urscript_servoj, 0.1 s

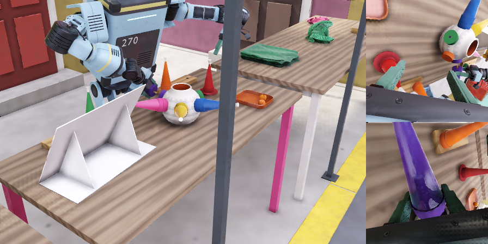R joints -60 133 47 129 -65 21 -136, 303 -87 110, -18 68 -71, -3 72 69, 56. L joints 80 69 -55 114 -69 77 40, 422 259 229, 0 -58 -81, 1 -81 58, 84. Torso joints 462. Base. Camera 1599 -1102 797, -65 61 -46, 68 73 0
servoj([-1.0400, 2.3173, 0.8204, 2.2559, -1.1391, 0.3694, -2.3808]) # right
rq_move(125) # right
servoj([1.3962, 1.2113, -0.9617, 1.9843, -1.2085, 1.3457, 0.7047]) # left
rq_move(61) # left
set_torso([0.462])
set_base([0.000, 0.000, 0.0000])

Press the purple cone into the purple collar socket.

servoj([-1.0595, 2.3481, 0.8452, 2.2144, -1.1156, 0.3820, -2.3885]) # right
rq_move(152) # right
servoj([1.4029, 1.1872, -0.9817, 1.9359, -1.2786, 1.3705, 0.6964]) # left
set_base([0.000, 0.000, 0.0001])
